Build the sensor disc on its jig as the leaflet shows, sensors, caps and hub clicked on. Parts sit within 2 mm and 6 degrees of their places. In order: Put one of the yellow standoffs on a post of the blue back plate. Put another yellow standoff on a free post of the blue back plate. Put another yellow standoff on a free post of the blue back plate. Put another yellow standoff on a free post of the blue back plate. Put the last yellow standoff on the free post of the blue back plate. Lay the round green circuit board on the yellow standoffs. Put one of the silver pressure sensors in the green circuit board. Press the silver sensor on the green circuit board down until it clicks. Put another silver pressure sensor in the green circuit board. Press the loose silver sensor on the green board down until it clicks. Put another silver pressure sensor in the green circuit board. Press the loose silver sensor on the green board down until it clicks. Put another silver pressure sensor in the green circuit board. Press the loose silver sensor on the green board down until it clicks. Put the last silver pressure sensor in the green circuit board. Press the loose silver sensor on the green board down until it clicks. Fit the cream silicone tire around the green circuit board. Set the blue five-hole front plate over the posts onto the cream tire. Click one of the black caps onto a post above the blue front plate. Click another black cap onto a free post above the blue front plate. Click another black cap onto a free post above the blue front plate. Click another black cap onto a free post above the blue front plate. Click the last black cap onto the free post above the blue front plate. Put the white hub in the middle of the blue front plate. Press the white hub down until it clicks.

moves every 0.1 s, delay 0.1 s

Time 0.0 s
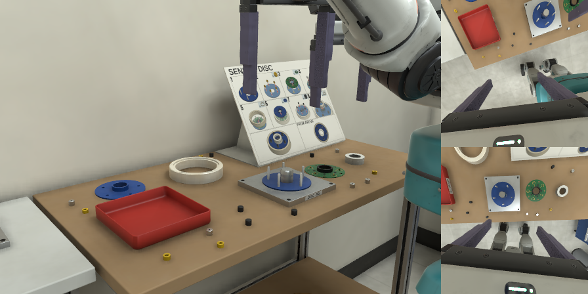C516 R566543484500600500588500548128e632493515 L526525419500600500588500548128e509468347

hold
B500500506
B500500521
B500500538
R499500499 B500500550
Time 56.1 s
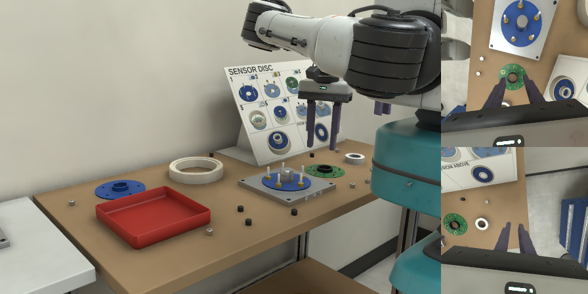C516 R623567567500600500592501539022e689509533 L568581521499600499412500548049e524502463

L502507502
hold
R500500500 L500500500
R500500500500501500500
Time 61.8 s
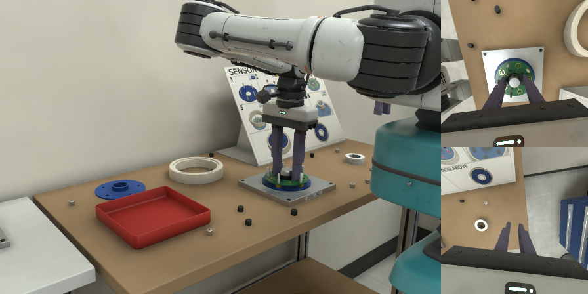C516 R623567568500600500592500539022e689509533 L540590493500600500431500572048e492502439

L500490500
L499482499
L498476497e499484495
L492476490500500500480
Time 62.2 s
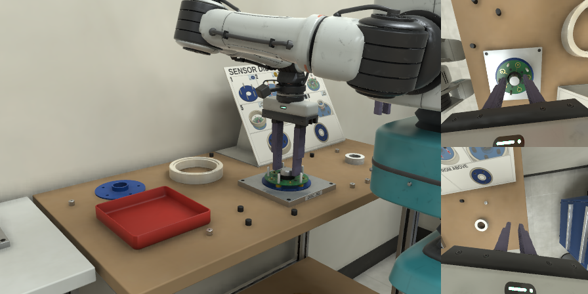C516 R623567568500600500592500539022e689509533 L540586493500600500431500572048e492500438

L484482478
L476490468499501500500
L472496462499502500500
L470499460
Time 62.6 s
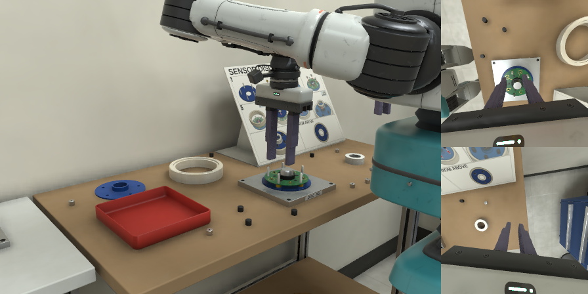C516 R623567568500600500592500539022e689509533 L535578487500600501431499572044e486495428

L469500459499501500500
L469500460e486502449
L470500460499501500500e490500447
L470500460499502500500
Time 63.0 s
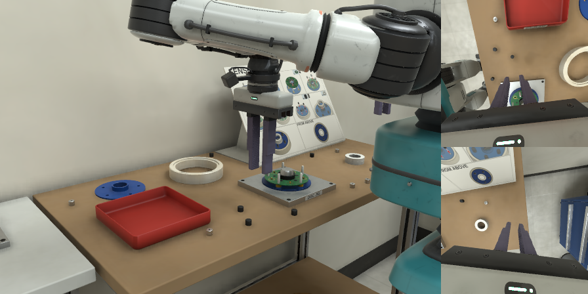C516 R623567568500600500592500539022e689509533 L522578469500600500433500574028e478496406

L470500460
L469501459499501501500
L469501459499501501500
L471504461499501500500
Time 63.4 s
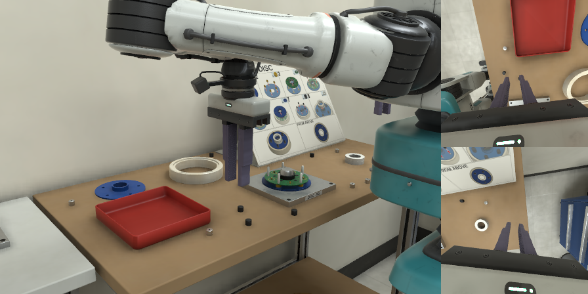C516 R623567568500600500592500539022e689509533 L507578450500600501434500575028e477499381

L474510466499501500500
L481514474499501500500
L489515486
L495511494
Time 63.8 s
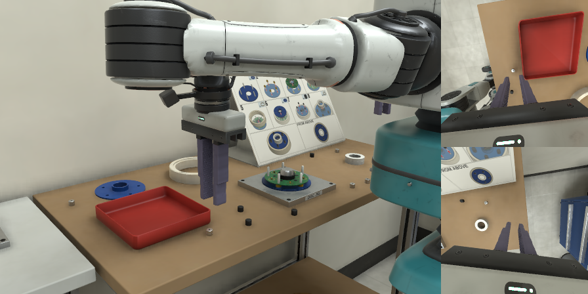C516 R623567568500600500592500539022e689509533 L496581435501600500436500576028e482505362

hold
hold
hold
L500509500
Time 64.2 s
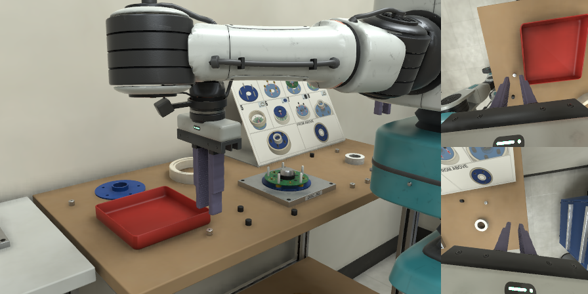C516 R623567568500600500592500539022e689509533 L494584434500600500436500577028e482506360

L501519500
L501523500
L500523500
L500519500e499500504
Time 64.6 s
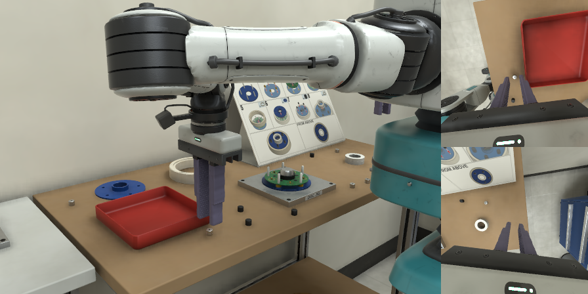C516 R623567568500600500592500539022e689509533 L495591434500600500436501577028e482507362

Re499496499 L500512500
L499505501
hold
hold
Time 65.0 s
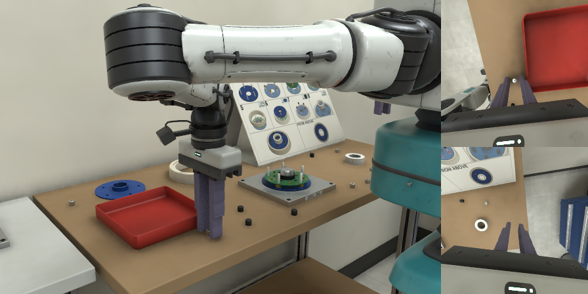C516 R623567568500600500592500539022e689508533 L495596434500600500436500577028e481507363

hold
L500499500500500501472
hold
L500500500
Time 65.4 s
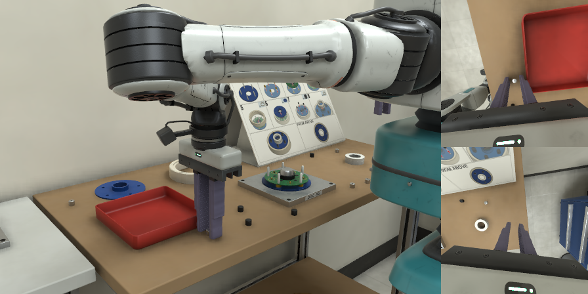C516 R623567568500600500592500539022e689508533 L495596434500600500436500577028e481507363

hold
hold
hold
L500499500
L500493500
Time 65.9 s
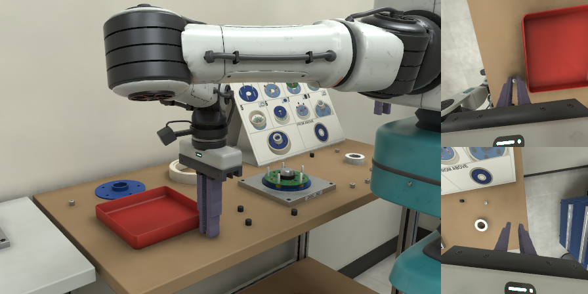C516 R623567568500600500592500539022e689508533 L495596434499600500436500577012e481507363

L500484500
L502474503500501500500
L505467507
L512470518500503499500
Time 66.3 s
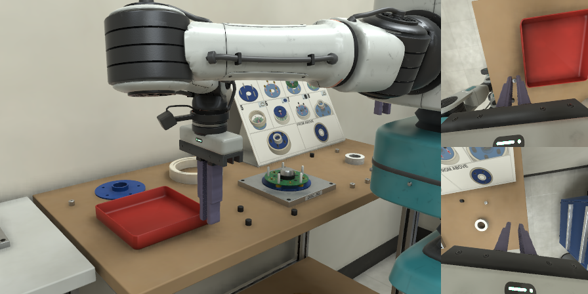C516 R623567568500600500592500539022e689508533 L495588435499600500436499577012e482506362

L519478530500505499500
L525489539499506500500
L528496544500506500500
L529500546501506500500e495488559
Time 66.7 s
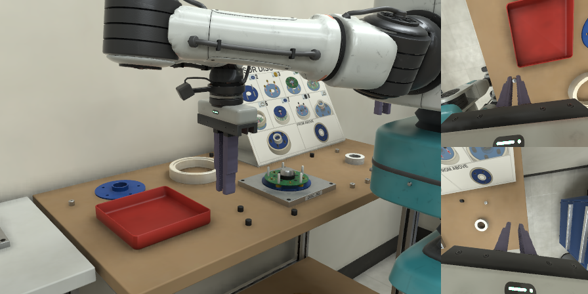C516 R623567568500600500592500539022e689508533 L504580448499600499442501581012e478501376

L529500546501506499500
L529500546501507499500
L529501546501507500500
L529501546501506500500
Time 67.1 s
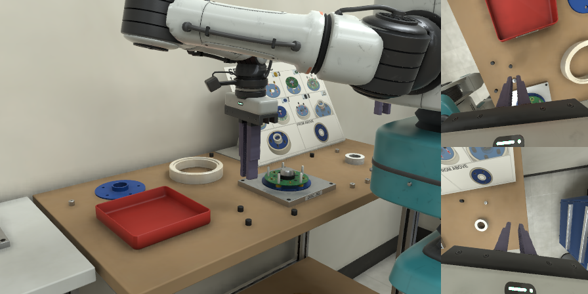C516 R623567568500600500592500539022e689508533 L517580468500600499450501587012e478497403

L528500544501506500500
L525502539501506500500e516499540
L520504531501505500500e515501532
L511505519e509502518
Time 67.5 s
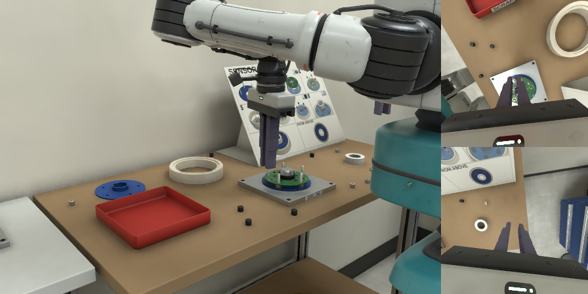C516 R623567568500600500592500539022e689508533 L528580484499600499457501590012e485497426

L505504509501501499500
L501502503
hold
hold
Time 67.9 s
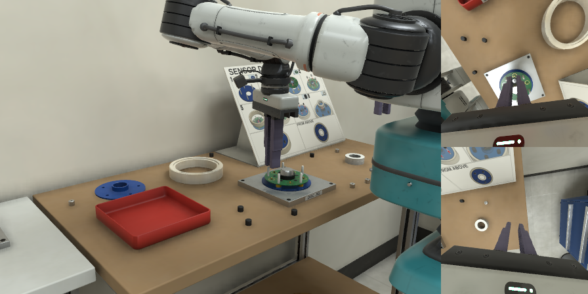C516 R623567568500600500592500539022e689508533 L531582490500600500460500591012e487498431

L499502500
L499505500
L500511500
L500516500
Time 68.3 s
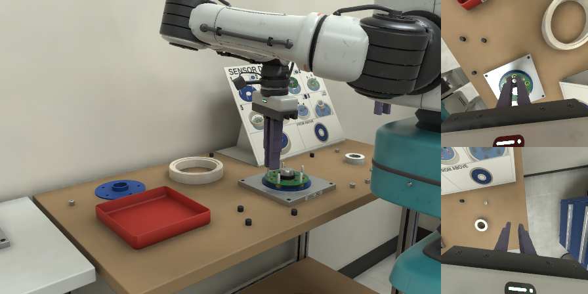C516 R623567568500600500592500539022e689508533 L531584490500600500460500591012e487498431

L500514499
L500509500
L500506500
L500504500
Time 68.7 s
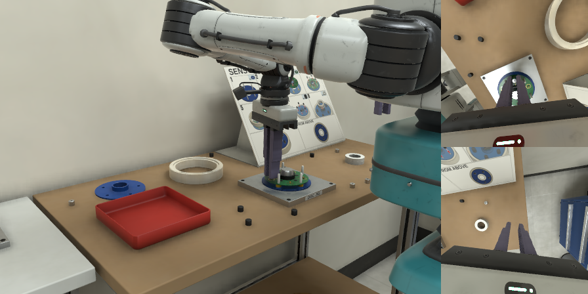C516 R623567568500600500592500539022e689508533 L531589490500600500460500592012e487501432

L500502500
hold
hold
L500501500500500500510
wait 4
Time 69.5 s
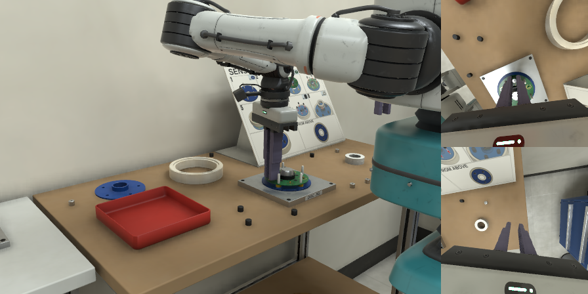C516 R623567568500600500592500539022e689508533 L531589490500600500460500591012e487502432

hold
L500496500
L500490500
L500489500
